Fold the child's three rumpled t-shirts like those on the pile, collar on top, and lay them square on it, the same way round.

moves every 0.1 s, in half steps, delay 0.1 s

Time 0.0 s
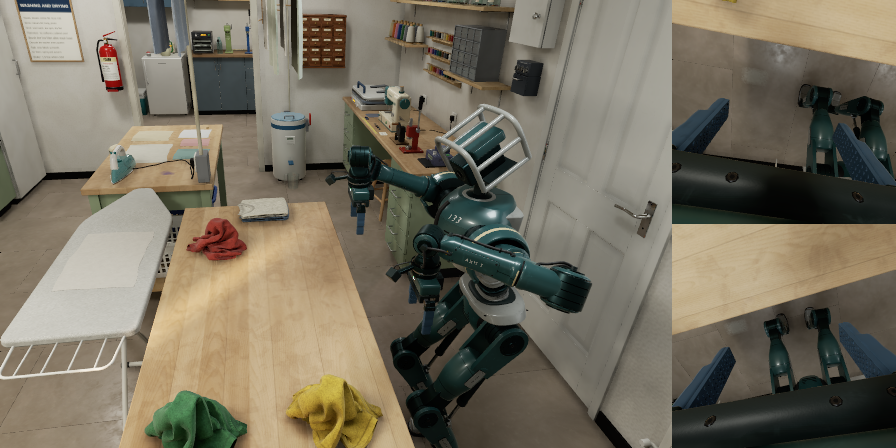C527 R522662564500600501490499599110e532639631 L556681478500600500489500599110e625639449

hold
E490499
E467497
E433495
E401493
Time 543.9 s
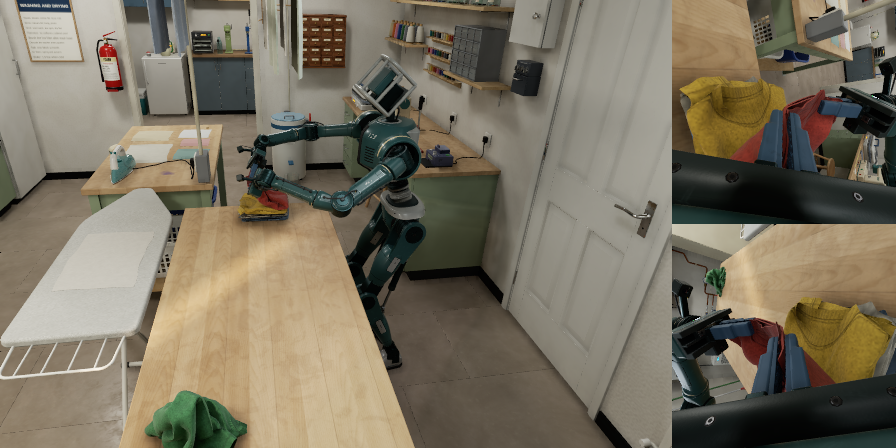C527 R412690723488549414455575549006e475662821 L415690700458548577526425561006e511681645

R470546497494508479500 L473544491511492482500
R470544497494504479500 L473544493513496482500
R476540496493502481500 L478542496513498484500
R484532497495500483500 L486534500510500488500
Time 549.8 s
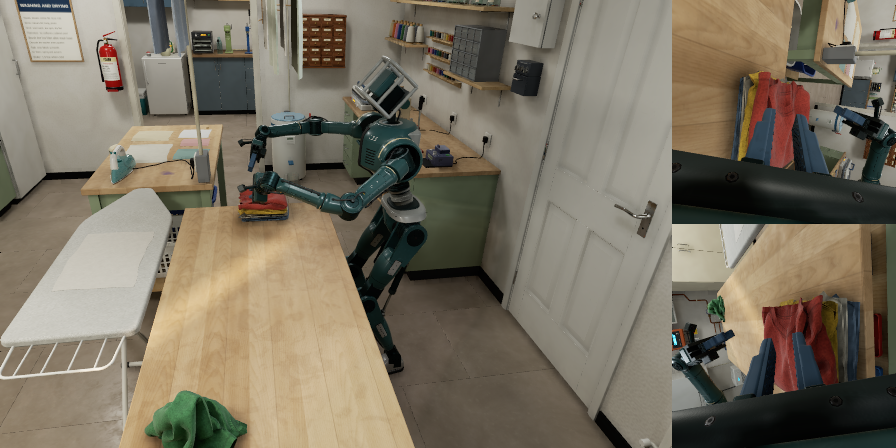C527 R409685742483554417481581556020e480658830 L421685673455553572499419559020e518677630

B500514500
B500515500
B500517500
B500518499
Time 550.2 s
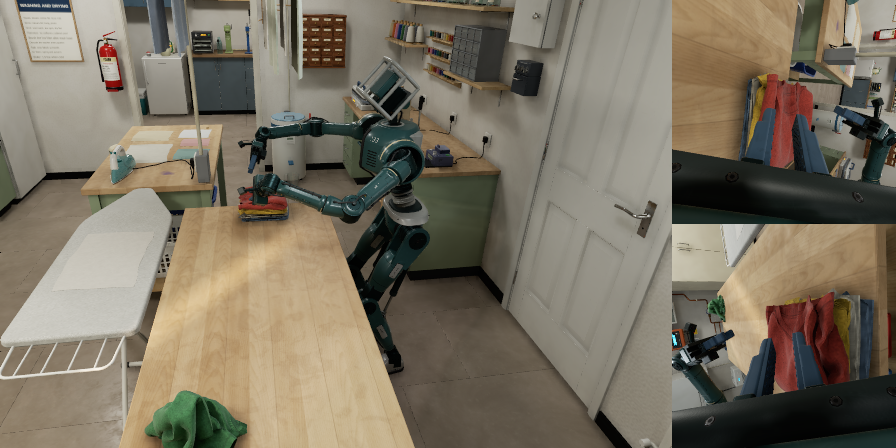C527 R411685736483554417481581556020e481658824 L422685667455553572499419559020e519677624

B500519499
B501521500
B501522500
B500523500
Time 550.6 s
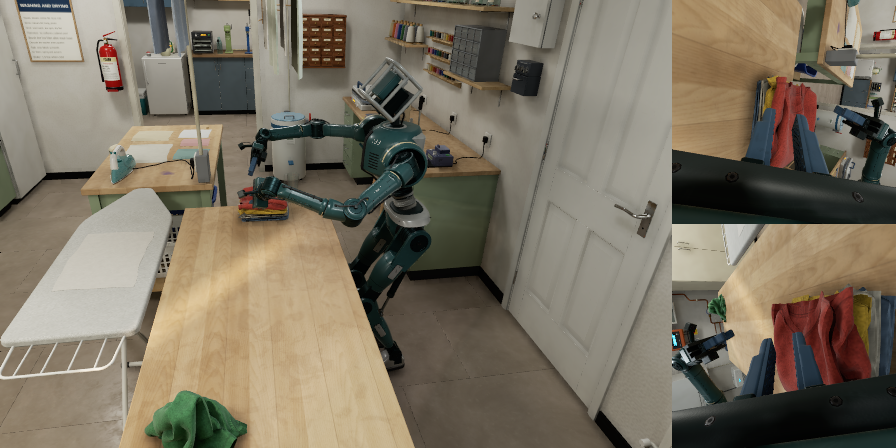C527 R412685728483554417481581556020e483658816 L424685659455553572499419559020e520677616

B500524500
B500526500
B500526500
B500527500
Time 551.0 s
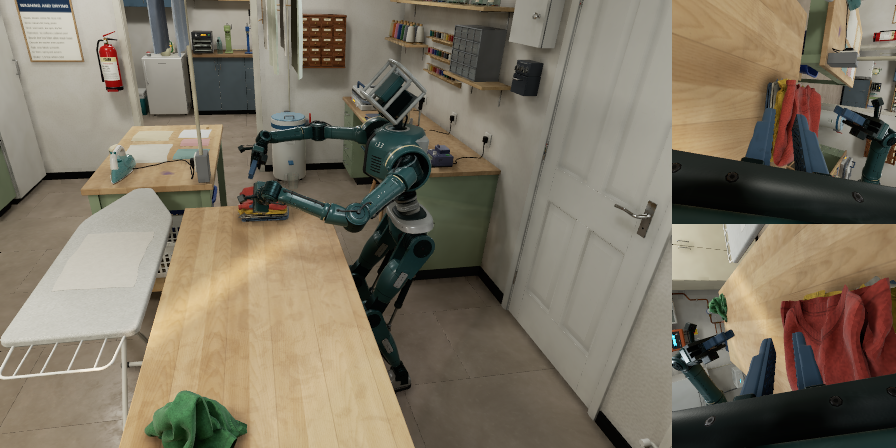C527 R414685718483554417481581556020e485658806 L425685649455553572499419559020e522677606

B500529500
B500530499
B500531499
B500532500
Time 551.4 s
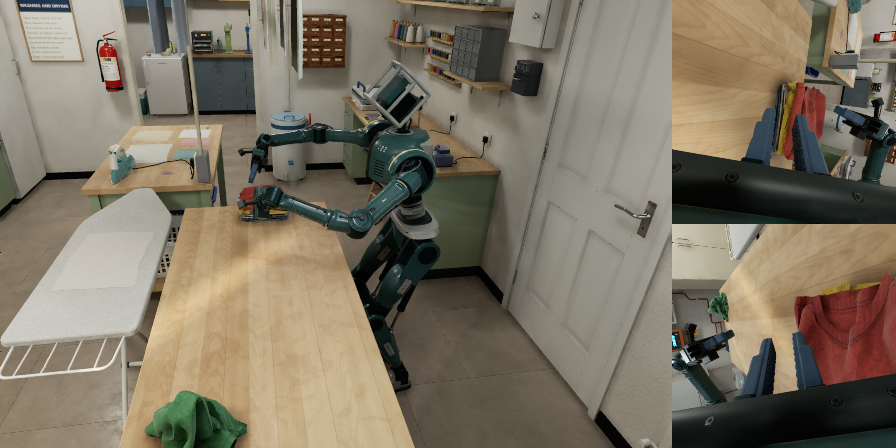C527 R416685706483554417481581556020e487658794 L428685637455553572499419559020e524677594

B500533500
B500533500
B501535500
B501535500
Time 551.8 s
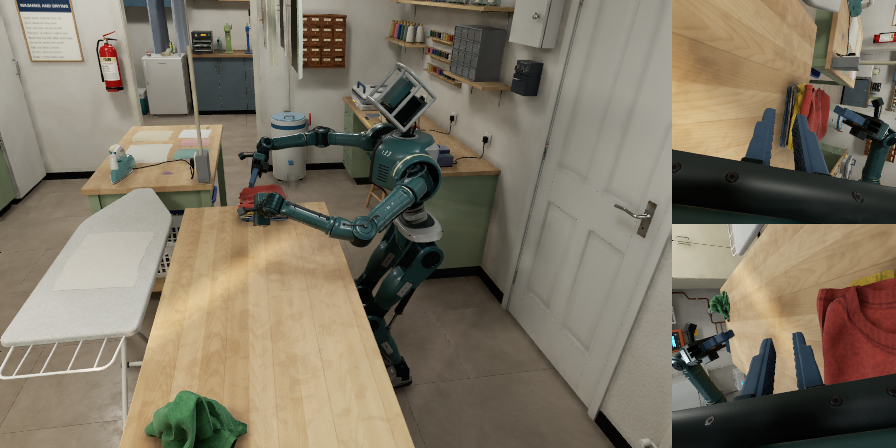C527 R419685693483554417481581556020e490658781 L430685624455553572499419559020e527677580

B500536499
B500537499
B500538500
B500538500
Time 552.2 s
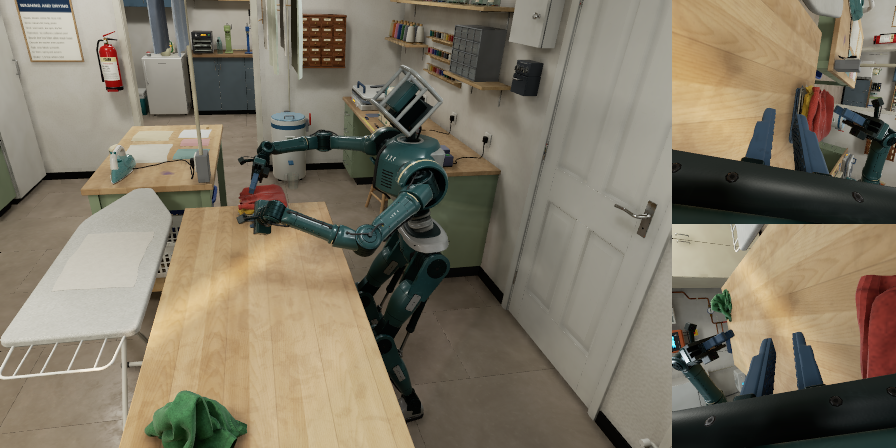C527 R421685678483554417482581556020e492658766 L433685609455553572499419559020e529677565

B500538500
B500539500
B500539500
B501540499
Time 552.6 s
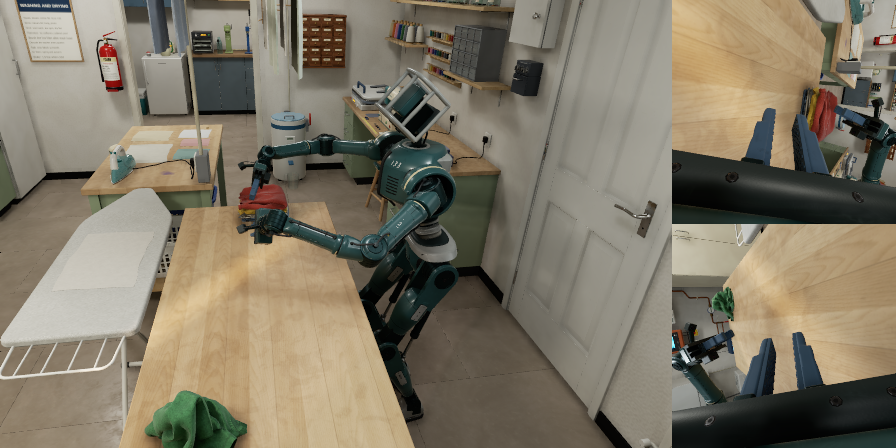C527 R424685661483554417482581556020e495658749 L436685592455553572499419559020e532677549

B501541499
B500541500
B500541500
B500541500
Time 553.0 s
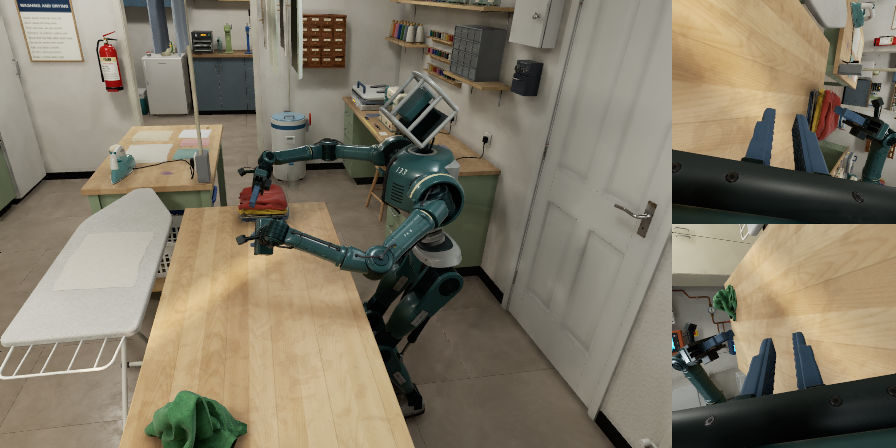C527 R427685644483554418482581556020e498658732 L438685575455553572499419559020e535677532

B500542500
B500542500
B500542499
B500542499
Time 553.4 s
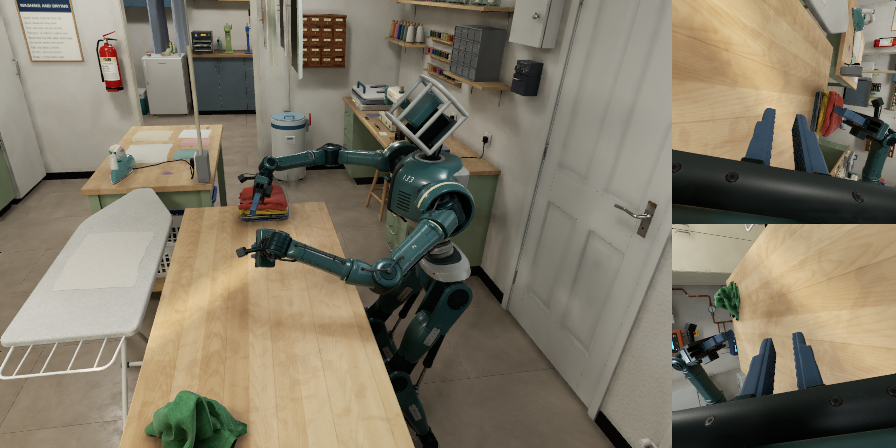C527 R430685627483554418482581556020e502658715 L442685558455553572499419559020e538677514

B501542500
B501542500
B500542500
B500542499
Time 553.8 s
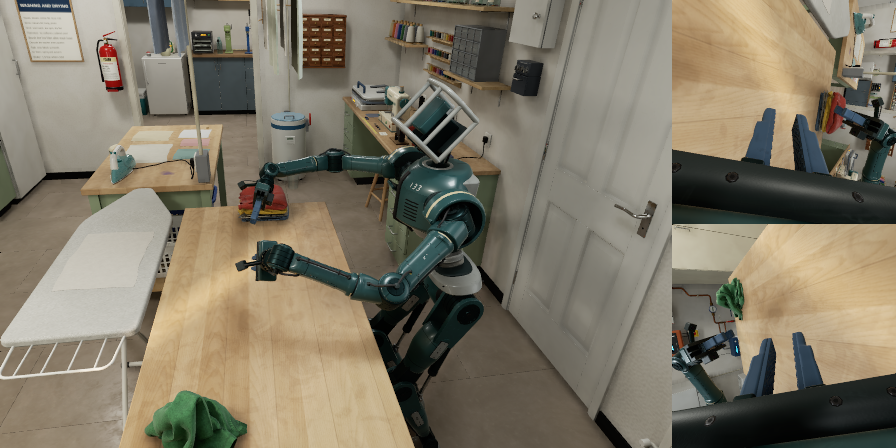C527 R433685609482554418482581556020e505658697 L444685540455553572499419559020e541677496

B500542499
B500542500
B500542500
B500541500
